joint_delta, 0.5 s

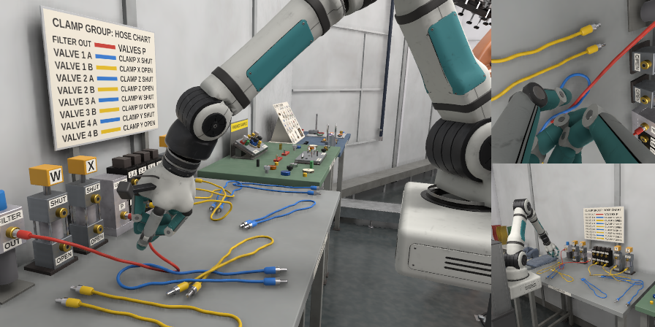R joints -37 23 109 -30 26 123, 577 317 120, 46 6 -89, 44 -89 16, 23, tips 0 -16 147, -20 7 93, 15 22 147, -9 13 146, 12 4 124. Torso joints 670. Base. Camera 159 806 393, 40 -89 -22, -91 -42 1

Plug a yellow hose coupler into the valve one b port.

R497578468440453574501t500500500i500500501m500500500r500500500l500500500 B500500500
